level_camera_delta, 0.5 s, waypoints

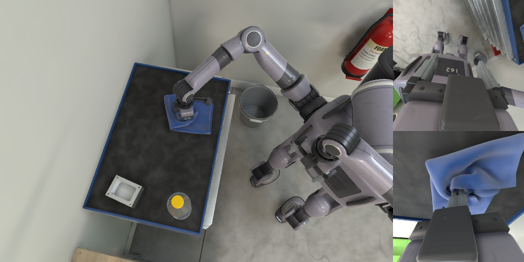R -41 1043 486, 2 100 0, -17 0 99, 4. L 322 777 207, 0 100 0, -54 0 84, 94. Camera 1070, 0 93 37, 100 0 0

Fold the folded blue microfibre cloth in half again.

R494507503500500499526 L498500501500500500500
